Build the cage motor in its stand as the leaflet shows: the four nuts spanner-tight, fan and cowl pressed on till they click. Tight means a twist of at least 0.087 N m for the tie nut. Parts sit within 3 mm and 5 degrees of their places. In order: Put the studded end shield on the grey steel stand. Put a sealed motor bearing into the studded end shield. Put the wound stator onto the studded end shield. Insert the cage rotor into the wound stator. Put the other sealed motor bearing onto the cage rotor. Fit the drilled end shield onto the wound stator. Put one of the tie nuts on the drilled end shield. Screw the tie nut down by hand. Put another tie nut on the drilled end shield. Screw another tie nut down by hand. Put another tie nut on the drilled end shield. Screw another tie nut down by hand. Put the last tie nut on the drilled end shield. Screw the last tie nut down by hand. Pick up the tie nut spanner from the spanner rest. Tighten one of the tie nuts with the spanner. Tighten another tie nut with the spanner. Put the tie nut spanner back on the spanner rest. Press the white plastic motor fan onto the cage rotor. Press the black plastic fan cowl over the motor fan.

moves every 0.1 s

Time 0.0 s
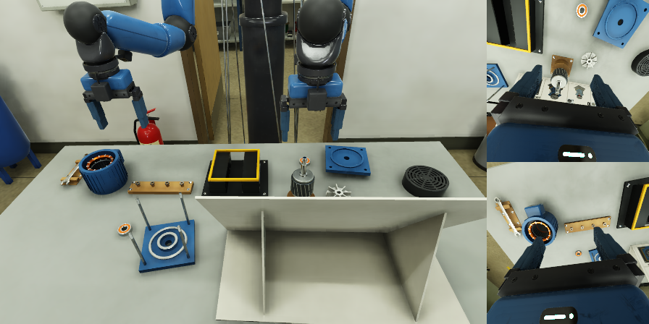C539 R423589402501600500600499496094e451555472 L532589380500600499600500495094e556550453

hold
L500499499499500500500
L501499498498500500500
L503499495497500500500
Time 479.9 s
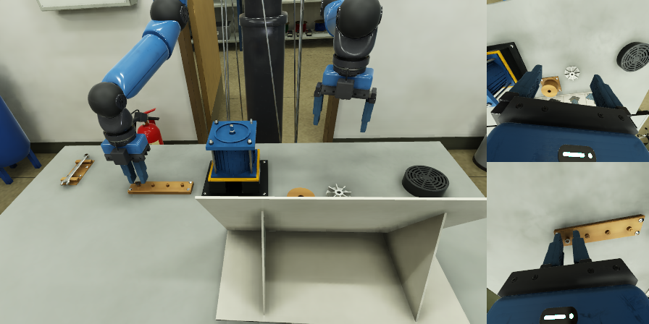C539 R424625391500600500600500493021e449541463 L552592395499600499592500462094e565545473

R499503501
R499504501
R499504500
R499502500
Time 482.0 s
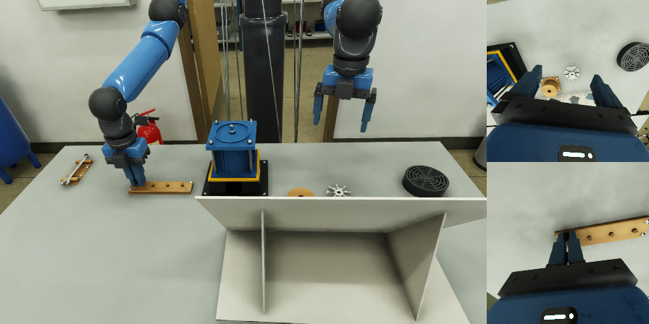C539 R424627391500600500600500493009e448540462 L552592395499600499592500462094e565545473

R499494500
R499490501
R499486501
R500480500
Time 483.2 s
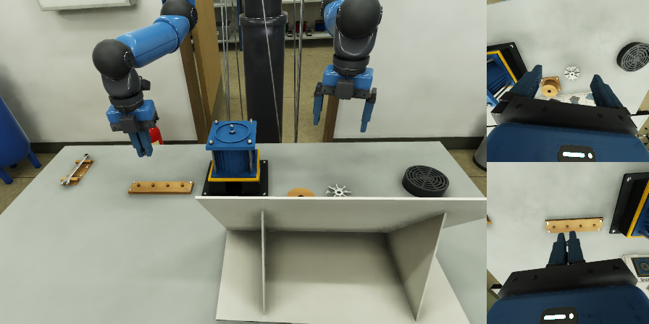C539 R435604393500600500600500507009e454543470 L552592395499600499592500462094e565545473

R520481503500492500500
R519482503500493500500
R519481502500493499500
R519481503500493499500
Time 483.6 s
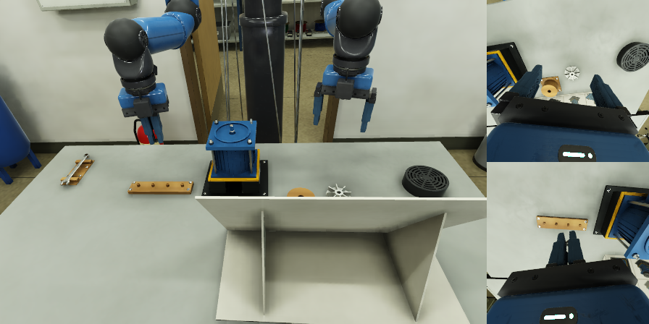C539 R443596394500600500598500519009e456544473 L552592395499600499592500462094e565545473

R519482504500493500500
R520482503500493500500
R521482503501493500500
R522487504501494500500
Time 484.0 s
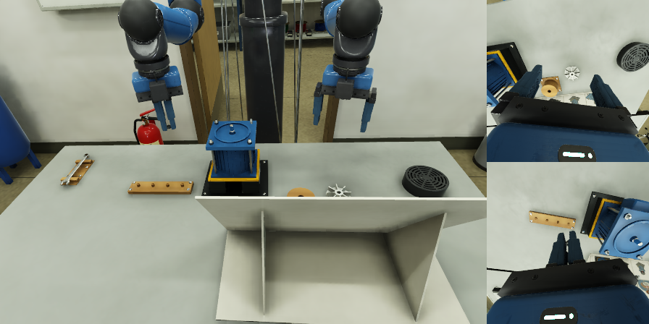C539 R454587396500600500595500530009e458544474 L552592395499600499592500462094e565545473

R524492505500495499500
R526497506500495499500
R527498507500495500500
R527499508500495500500
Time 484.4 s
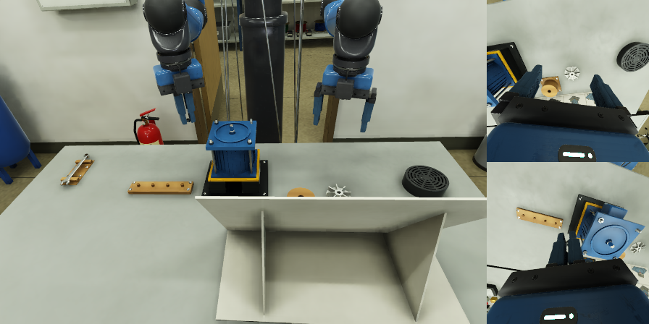C539 R465585399500600500593500538009e460545476 L552592395499600499592500462094e565545473

R526499509500495500500
R525498508500495500500
R526498506500496499500
R527499506500496499500
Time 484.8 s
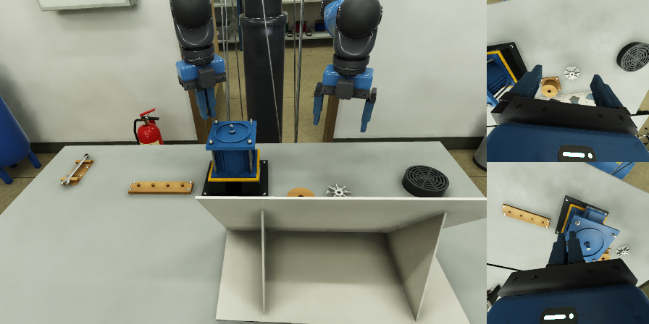C539 R477585402500600500590500544009e462545478 L552592395499600499592500462094e565545473

R528499506500495500500
R529499506500495500500
R528498506500495499500
R528498508500495499500
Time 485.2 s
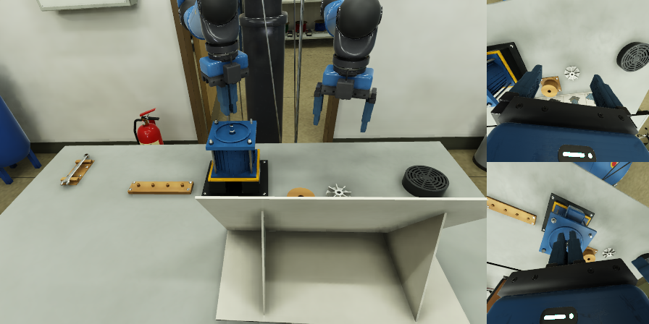C539 R489584405500600500586500551009e464545478 L552592395499600499592500462094e565545473

R527499508500496500500
R525501507501496500500
R522503504501496499500
R514508502500497499500
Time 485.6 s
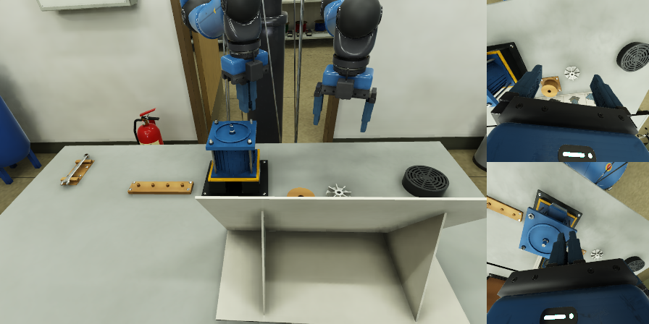C539 R500585407500600501583499556009e467545478 L552592395499600499592500462094e565545473

R505512501500498500500
R500511501500498500500
R499506501
R499502501
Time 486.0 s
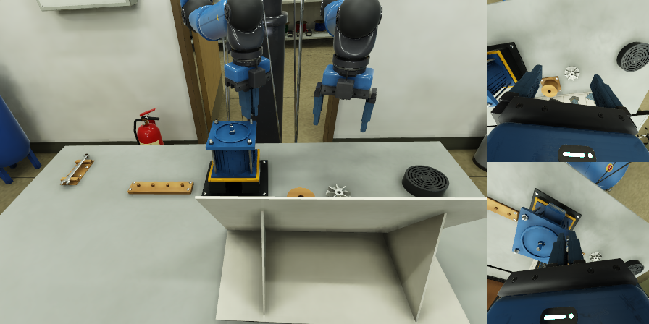C539 R500589408500600500582499558009e467545478 L552592395499600499592500462094e565545473

R500501500
hold
hold
hold
R499500500
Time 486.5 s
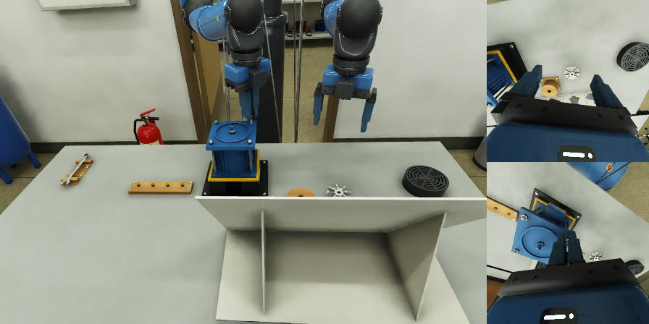C539 R500589408500600500582499558009e467545479 L552592395499600499592500462094e565545473

R498501500
R498502500
hold
R500501500
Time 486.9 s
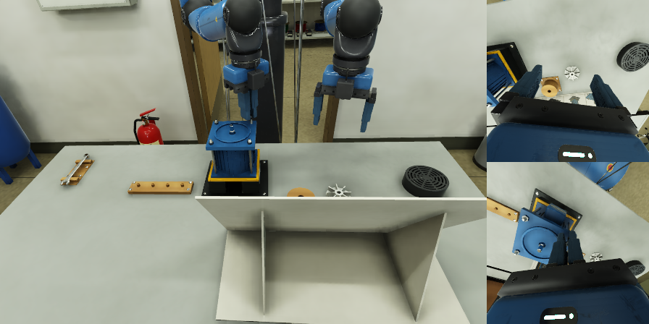C539 R500590407501600500582499558009e466545479 L552592395499600499592500462094e565545473

R500501500
R500501500
R500501500
R499501500
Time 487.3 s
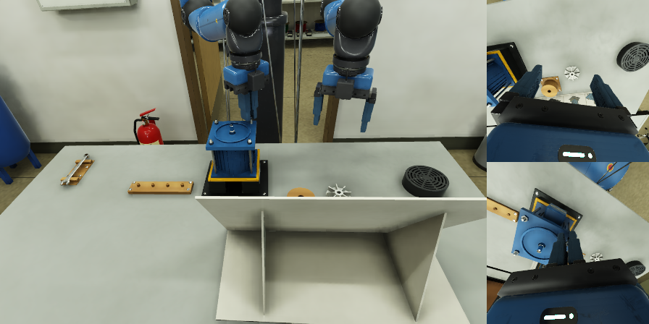C539 R500591407500600500582499558009e466545479 L552592395499600499592500462094e565545473

hold
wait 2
R501500501
hold
R501501501
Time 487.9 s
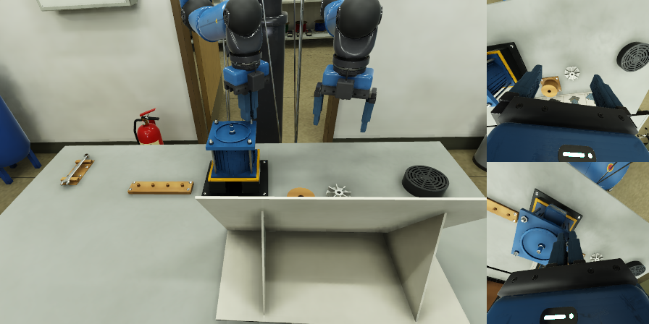C539 R499591408500600500582499558009e466545479 L552592395499600499592500462094e565545473

hold
R500500500
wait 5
R500500500
R500501501
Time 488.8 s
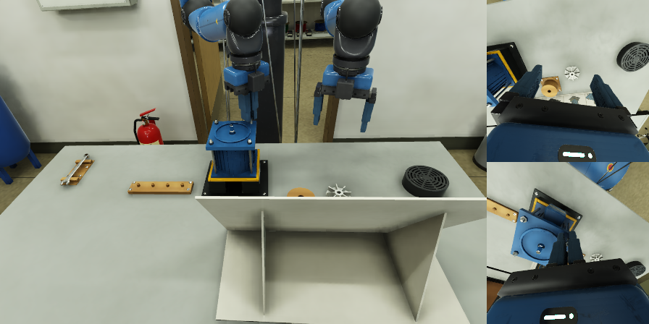C539 R500591408500600500582499558009e466545479 L552592395499600499592500462094e565545473

R500502501
R500502500
R500502500
hold
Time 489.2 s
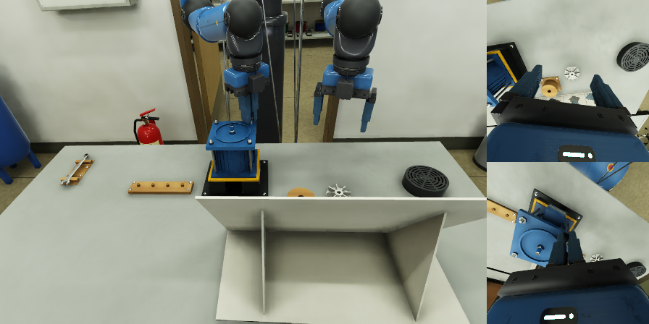C539 R500592408500600500582499558009e466545479 L552592395499600499592500462094e565545473

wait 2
R500500500
R500501500
hold
R501502500
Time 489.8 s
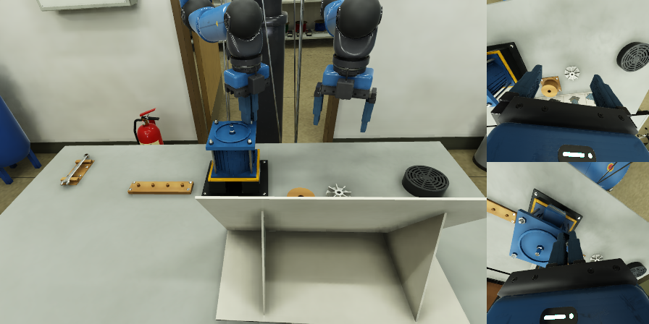C539 R500593408500600500582499558009e466545479 L552592395499600499592500462094e565545473

hold
R500501500
R500501500
hold
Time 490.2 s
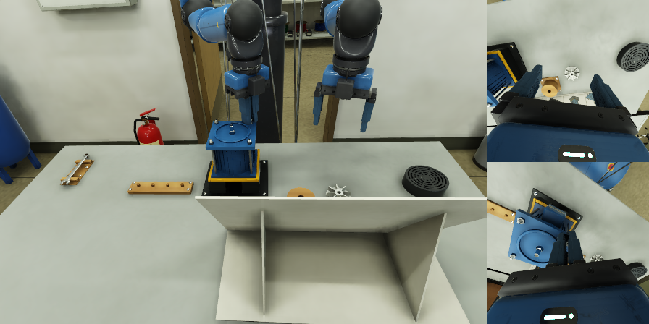C539 R500594408500600500582499558009e466545479 L552592395499600499592500462094e565545473

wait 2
R500500500
R500500500500501500500
R500500500500505500500
R501500500500511500500
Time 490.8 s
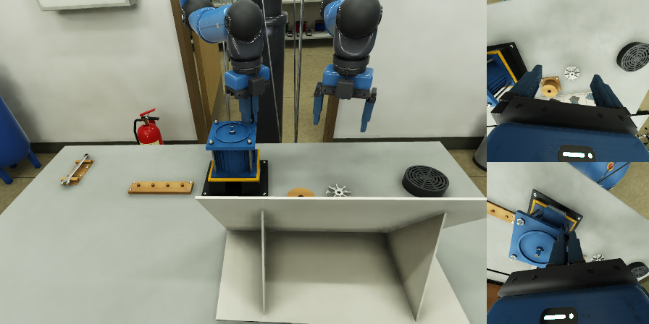C539 R500594408500600500584499555009e466545479 L552592395499600499592500462094e565545473

R501500501500517500500
R501500501500521500500
R502500501500523500500
R502500501500524500500
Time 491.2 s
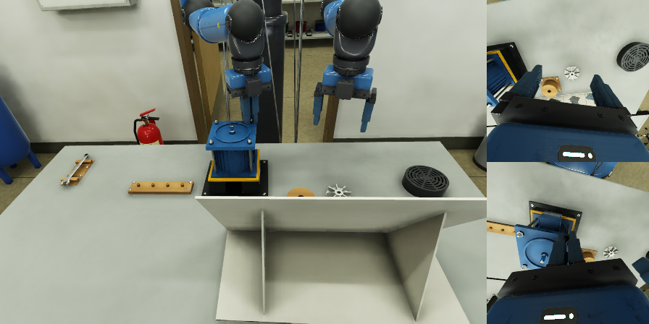C539 R500594408500600500596500527009e466545479 L552592395499600499592500462094e565545473

R502500501500524500500
R502500501500524500500
R502500501500524500500
R502500501500524500500
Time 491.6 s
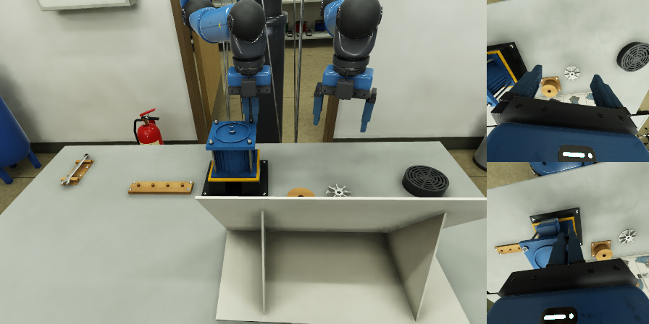C539 R501594408500600500600500495009e467545479 L552592395499600499592500462094e565545473

R502500501500524499500
R502500501500523499500
R502500501500523500500
R502500500500524500500
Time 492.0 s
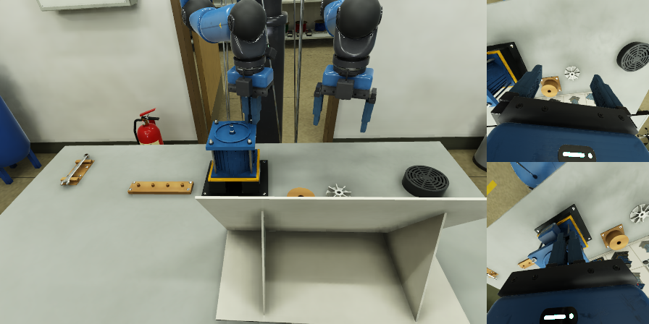C539 R502594408501600500590499455009e467545479 L552592395499600499592500462094e565545473

R503500500500524500500
R503501499500524500500
R502501499500524500500
R502501499500524500500
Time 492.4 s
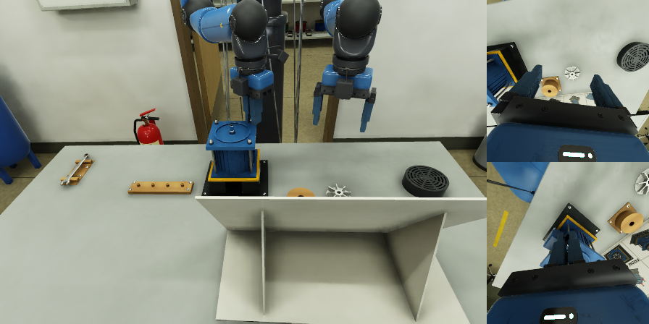C539 R502594407501600500567499426009e467545478 L552592395499600499592500462094e565545473

R502501499500524500500
R502501499500524500500
R502501499500524500500
R502501499500524500500
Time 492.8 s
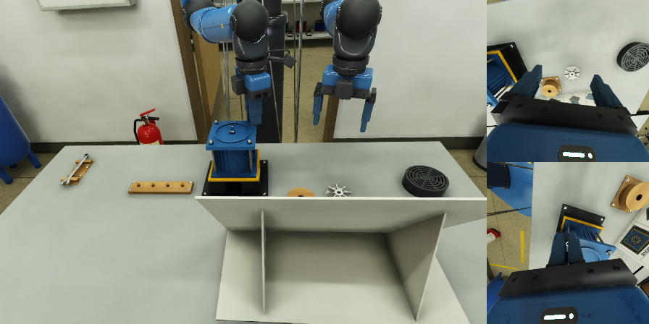C539 R503594407500600500536500407009e467545477 L552592395499600499592500462094e565545473

R502501498500524500500
R501501498500524500500
R501501498500524500500
R501501498500524500500
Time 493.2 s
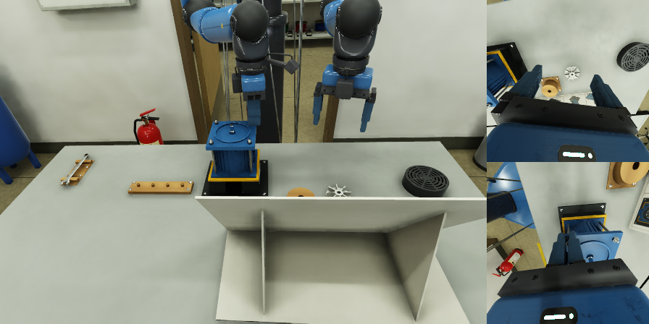C539 R503594406500600500500500400009e468545477 L552592395499600499592500462094e565545473

R501501498500524500500
R501501498500524500500
R501501497500525500500
R501500497500525500500
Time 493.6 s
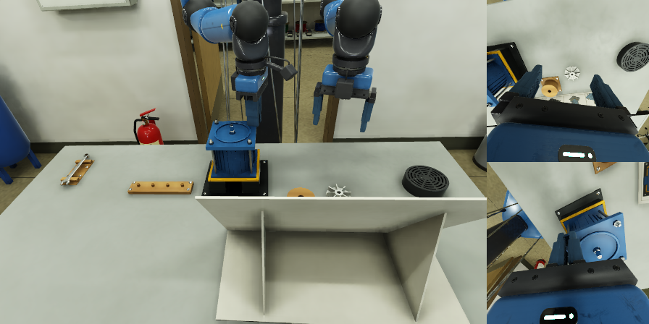C539 R503594405500600500464500407009e468545476 L552592395499600499592500462094e565545473

R500500497500524500500
R500500497500524500500
R500500497500525500500
R500500497500524500500
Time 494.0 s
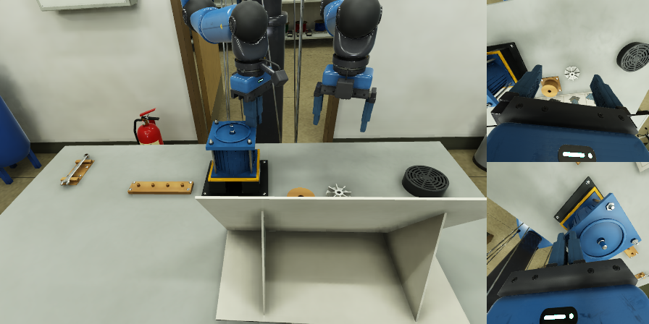C539 R502594405500600500437500423009e468545476 L552592395499600499592500462094e565545473

R500500497500519500500
R501500498500514500500
R501500498500508500500
hold
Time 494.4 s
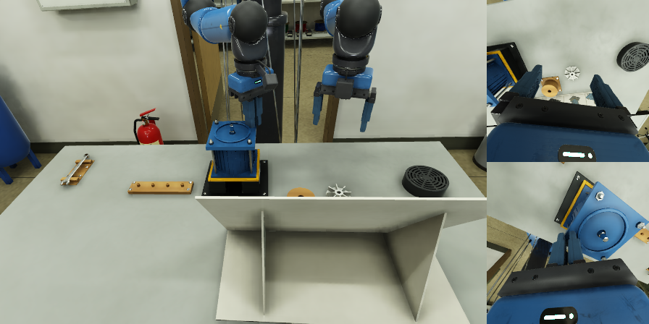C539 R502594404500600500419500442009e468544476 L552592395499600499592500462094e565545473

hold
R501500498500500500506
hold
hold
hold
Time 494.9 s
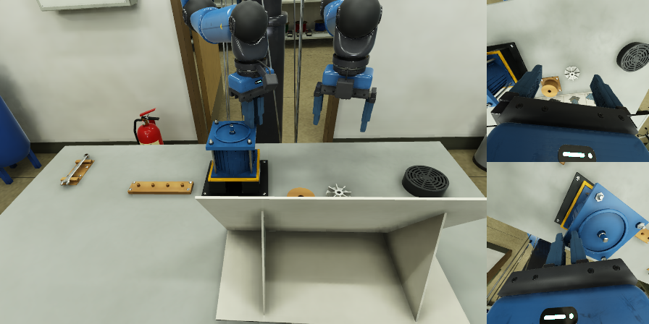C539 R502594404500600500418500442015e468544475 L552592395499600499592500462094e565545473

hold
R499497500
R499494501
R499492501500498500500
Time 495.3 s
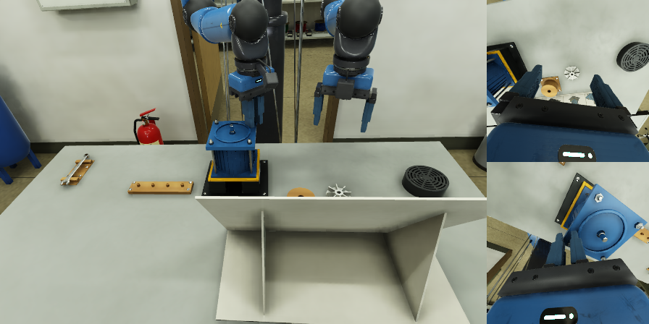C539 R502592404500600500418500442015e468544475 L552592395499600499592500462094e565545473

R499493501500496500500
R500496500500492500500
R501499501500488500500
R502500501500482500500
